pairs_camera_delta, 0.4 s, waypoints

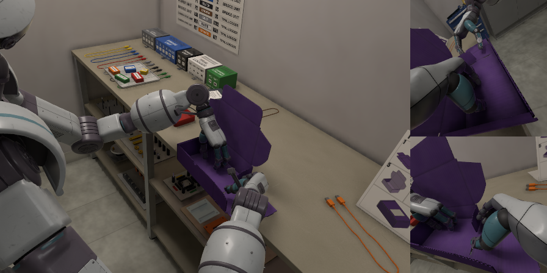R 110 162 1174, -44 14 89, 84 -27 46, 55, tips 21 21 153, 30 97 155, 6 94 155. L 24 89 1318, -5 82 57, -66 -46 60, 49, tips 22 -23 153, 30 -92 155, 5 -93 154. Base. Camera 1697, 6 -82 -57

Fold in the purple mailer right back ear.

R: position x=-35 y=-30 z=+42 rotation rx=-0.3 ry=+6.7 rz=+5.0 grip=-15 thumb thumb_x=+1 thumb_y=+10 thumb_z=-1 index index_x=+0 index_y=-9 index_z=-1 middle middle_x=+0 middle_y=-4 middle_z=-1 | L: position x=+0 y=+17 z=+12 rotation rx=+0.7 ry=-0.4 rz=+0.4 grip=+5 thumb thumb_x=-1 thumb_y=-1 thumb_z=+1 index index_x=+0 index_y=-12 index_z=+1 middle middle_x=+0 middle_y=+0 middle_z=+0 | base forward=+0 left=+0 turn_left=+0.0
